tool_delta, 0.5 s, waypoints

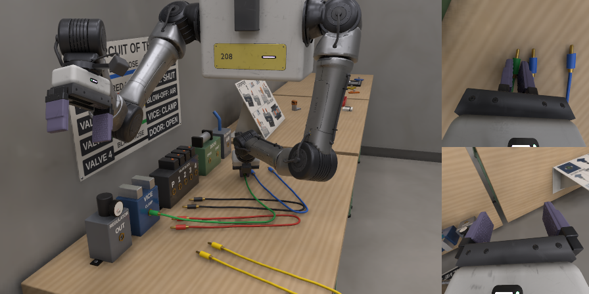R -250 193 683, 2 87 -48, -42 -43 -80, 94. L 75 564 1393, -2 83 56, 100 0 4, 13. Base. Camera 585, -1 32 95, 100 2 0

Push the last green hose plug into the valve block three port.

R500500500 L516499476502500497487 B500500500
